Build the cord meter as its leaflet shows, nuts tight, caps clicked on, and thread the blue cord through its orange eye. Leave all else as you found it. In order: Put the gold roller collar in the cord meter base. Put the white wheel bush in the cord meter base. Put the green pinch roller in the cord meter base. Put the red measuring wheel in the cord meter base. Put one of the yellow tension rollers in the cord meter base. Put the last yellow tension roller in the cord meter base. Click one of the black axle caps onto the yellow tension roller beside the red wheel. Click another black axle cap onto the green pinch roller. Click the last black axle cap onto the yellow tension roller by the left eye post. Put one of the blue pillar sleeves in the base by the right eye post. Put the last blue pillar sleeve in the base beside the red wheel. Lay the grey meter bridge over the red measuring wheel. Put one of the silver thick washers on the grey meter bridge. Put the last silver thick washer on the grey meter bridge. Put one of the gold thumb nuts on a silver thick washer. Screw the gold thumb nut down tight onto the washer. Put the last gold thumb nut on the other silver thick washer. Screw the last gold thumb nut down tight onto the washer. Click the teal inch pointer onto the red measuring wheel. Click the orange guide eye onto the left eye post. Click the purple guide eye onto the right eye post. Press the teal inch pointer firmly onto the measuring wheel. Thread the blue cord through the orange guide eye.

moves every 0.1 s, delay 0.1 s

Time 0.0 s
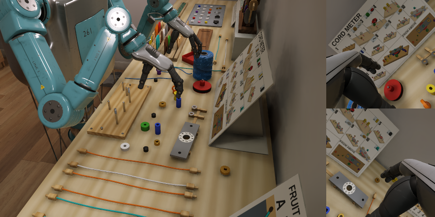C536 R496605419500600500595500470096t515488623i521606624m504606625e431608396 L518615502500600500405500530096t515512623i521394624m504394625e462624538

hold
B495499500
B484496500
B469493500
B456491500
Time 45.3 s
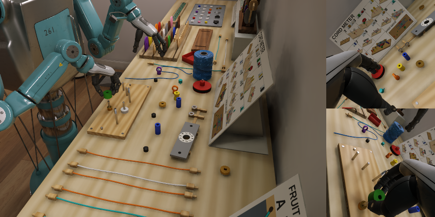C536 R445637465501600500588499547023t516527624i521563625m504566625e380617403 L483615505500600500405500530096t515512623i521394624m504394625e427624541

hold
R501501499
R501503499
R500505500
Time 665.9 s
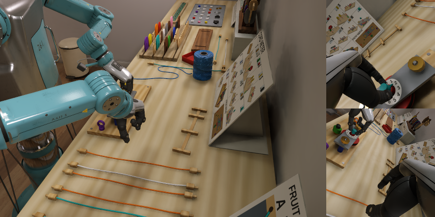C536 R478622391500600500546500589025t515519624i515575625m507543574e411568327 L461639460500600501402499522006t516469624i516441625m507456566e431594538

hold
L500499500
L500499500
Lt501494498i501506498
Lt501492498i501507498m500499499
Lt501491498i501508498m500499498
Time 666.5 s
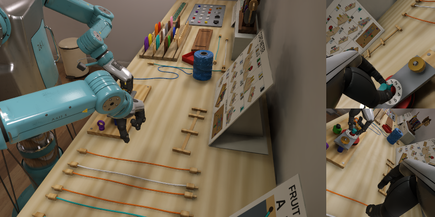C536 R478622391500600500546500589025t515519624i515575625m507543574e411568327 L461638460500600501402499522006t516469624i516441625m507456566e431593538

Lt500490497i501509497
Lt501490497i502511496
Lt501489497m500500499
hold
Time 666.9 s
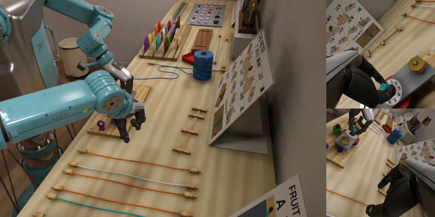C536 R478622391500600500546500589025t515519624i515575625m507543574e411568327 L461638460500600501402499522005t516468624i516441625m507455564e431593538

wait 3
L500499500
hold
L500499500
L500499500
hold
L500498500
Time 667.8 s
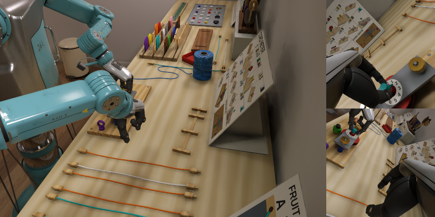C536 R478622391500600500546500589025t515519624i515575625m507543574e411568327 L461638460500600501402499522005t516468624i516441625m507455563e431593538

hold
hold
L500499500
hold
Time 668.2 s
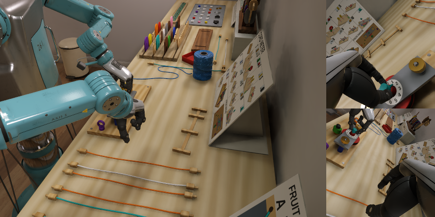C536 R478622391500600500546500589025t515519624i515575625m507543574e411568327 L461637460500600501402499522005t516468624i516441625m507455563e431593538

L500498500
hold
hold
L500500500
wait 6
L500501500
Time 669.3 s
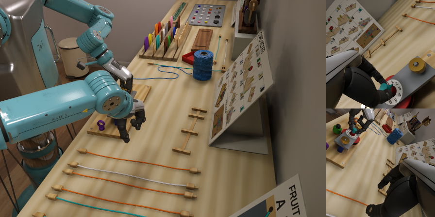C536 R478622391500600500546500589025t515519624i515575625m507543574e411568327 L461637460500600501402499522005t516469624i516441625m507455563e431593538

L500502500
L500503500
L500503500
L500503500
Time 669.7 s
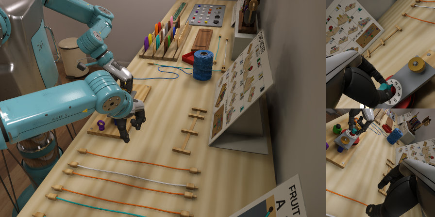C536 R478622391500600500546500589025t515519624i515575625m507543574e411568327 L461638460500600501402499522005t516469624i516441625m507455563e431594538

L500502500
L500502500
hold
hold
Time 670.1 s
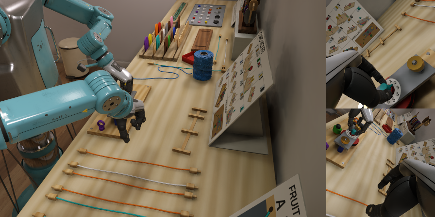C536 R478622391500600500546500589025t515519624i515575625m507543574e411568327 L461639460499600501402499522005t516469624i516441625m507455563e431594538

L500500500
L500501500
hold
L500501500
hold
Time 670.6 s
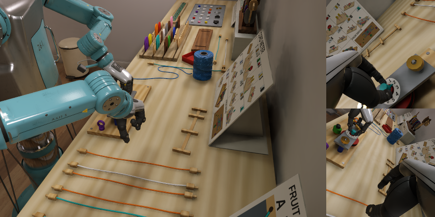C536 R478622391500600500546500589025t515519624i515575625m507543574e411568327 L461640460500600501402499522005t516469624i516441625m507455563e430594538

L500501500
hold
L500502500
hold
L500500500
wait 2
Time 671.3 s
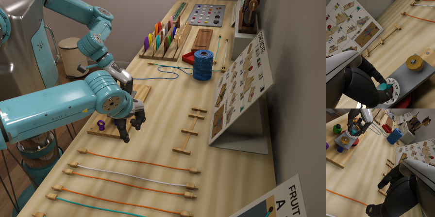C536 R478622391500600500546500589025t515519624i515575625m507543574e411568327 L461640460500600501402499522005t516469624i516442625m507455563e430594538

hold
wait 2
Lt501490497i500508498
Lt500496499i500503499
Lt500501500i501500500
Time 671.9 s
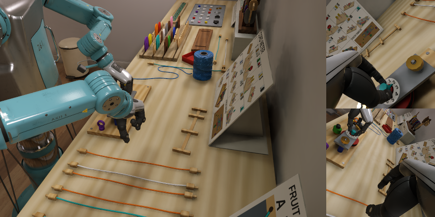C536 R478622391500600500546500589025t515519624i515575625m507543574e411568327 L461640460500600501402499522005t516468624i516441625m507455563e430594538

L501500501i501499500
Lt500502500i500499500
Lt500502500i500498500
Lt500504500i500496500
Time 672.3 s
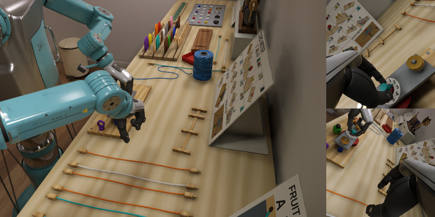C536 R478622391500600500546500589025t515519624i515575625m507543574e411568327 L461640460499600501402499522009t516471624i516439625m507455563e430594538

Lt500503500
Lt500501500i499497500m500501503
Li499498500m500501506
Lt499501500i499497500
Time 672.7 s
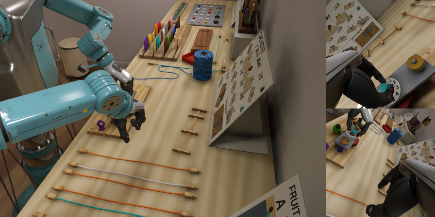C536 R478622391500600500546500589025t515519624i515575625m507543574e411568327 L461640460500600501402499522013t516474624i516435625m507456565e430594538

Lt499504500i499494500m499500504
L500499500m499499504
hold
L500498500m500500502
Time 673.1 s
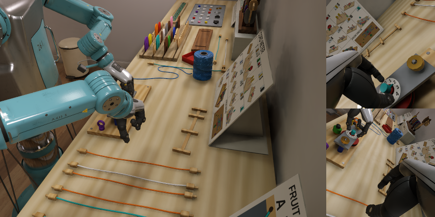C536 R478622391500600500546500589025t515519624i515575625m507543574e411568327 L461640460500600501402499522019t515477624i515430625m506456571e430594538

Lm500500502
hold
Lm500500502
hold
L500499500
L500495500
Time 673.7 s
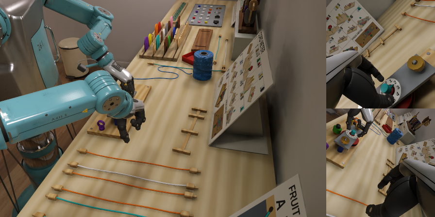C536 R478622391500600500546500589025t515519624i515575625m507543574e411568327 L461639460500600501402499522020t515477624i515429626m506456574e430594538

L500489500
L499482501
L499479502500502500500t500499500i500501500
L501483510500506500500t500496499i500505499
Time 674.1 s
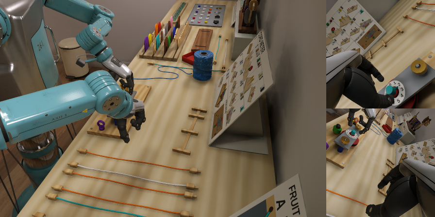C536 R478622391500600500546500589025t515519624i515575625m507543574e411568327 L461634460500600500403500522020t515477624i515429626m506456574e431593538

L502490519500511500500t500499500i500502500
L502496525499515500500t500498500i500502500
L502499528499517500500t501495499i501505499m500500498e488485540
L503500529500517500500t500498500i500502500m500501500
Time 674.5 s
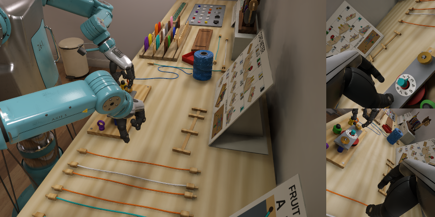C536 R478622391500600500546500589025t515519624i515575625m507543574e411568327 L462630468500600500408500539016t515475624i515431625m506456574e430588549

L503500529500517500500t500498500i500503500
L502499528500517500500t499502501i499499501m500500501
L502499529500517500500t500500501i500501500
L502500529500517501500t500494499i500506498m500499499
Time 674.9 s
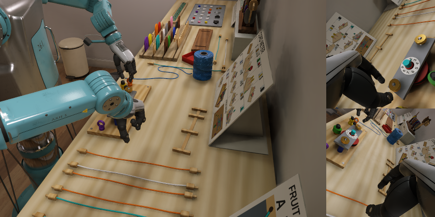C536 R478622391500600501546500589025t515519624i515575625m507543574e411568327 L462630479501600500419500558013t515473624i515434625m506457574e423582564

L503500528500517501500t500499500i500501500m500500501
L502501528499517500500i500498500m500500501
L501503528499517500500i500497501
L501505528500517500500
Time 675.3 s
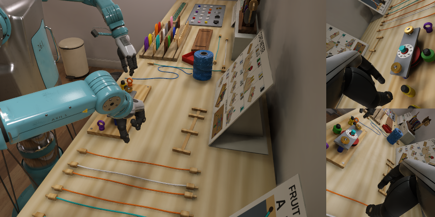C536 R478622391500600500546500589025t515519624i515575625m507543574e411568327 L463630493500600499438501579011t515472624i515434625m506457574e415575575

L501506528501518500500
L501507528500518500500
L500508528500517501500e491494507
L500507529500517500500
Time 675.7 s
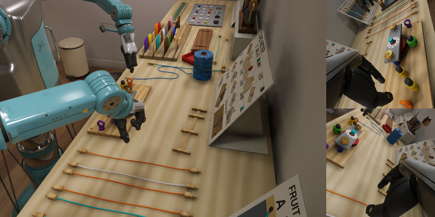C536 R478622391500600500546500589025t515519624i515575625m507543574e411568327 L463632503500600499458501591012t515473624i515434626m506456574e409572580

L501507528500518500500
L500507528500518500500
L500507528501517500500
L500507528501517500500
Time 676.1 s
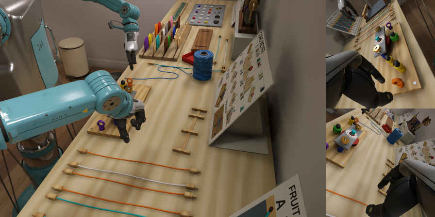C536 R478622391500600500546500589025t515519624i515575625m507543574e411568327 L463635517500600499485501599012t515473624i515434626m506456574e406571581

L500509526500517500500
L500516520500514500500
L500524513501510500500
L499526508501507500500
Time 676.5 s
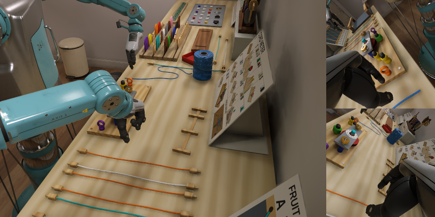C536 R478622391500600500546500589025t515519624i515575625m507543574e411567327 L463641527500600499507501600012t515473624i515434626m506456574e406574581

L499524506500504500500e505507495
L499519504500503500500
L500513502
L499507501
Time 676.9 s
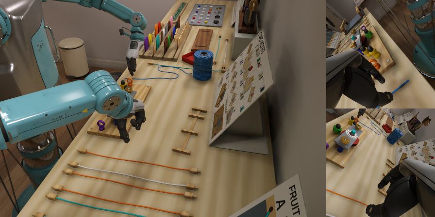C536 R478622391500600500546500589025t515519624i515575625m507543574e411568327 L463650529500600499513501599012t515473624i515434626m506456574e408577578

hold
hold
hold
L501501500t500499500i500502500
L501503499t500495499i500505499m500500499
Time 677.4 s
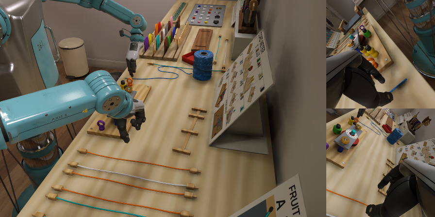C536 R478622391500600500546500589025t515519624i515575625m507543574e411567327 L462651529500600499513501599012t515473624i515434626m506456574e408578578

L500505499t500498500i500502500m499500500
L500506499t500498500i500502500m499500500
L500506499t501495499i501505499m500500498
L500506499t500501500i500501500m501500500
